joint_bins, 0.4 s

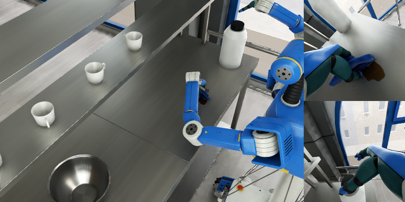R joints 136 116 -94 118 -123 115 -49, 415 -548 418, 71 -28 -64, -37 -93 0, 96, tips 15 -13 123, 21 106 124, 4 106 125. L joints 66 13 -51 81 75 -71 -21, 510 -178 14, 0 -1 -100, 0 100 -1, 26, tips 15 -26 124, 21 -67 125, 4 -69 125. Torso joints 549. Camera 116 1158 1286, 34 -63 -70, -88 -47 0

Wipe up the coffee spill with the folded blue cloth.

128 128 128 128 128 128 128 255 128 128 128 128 128 128 128 128 128 123 138 130 139 130 125 127 30 128 128 128 128 128 128 128 129 127 128
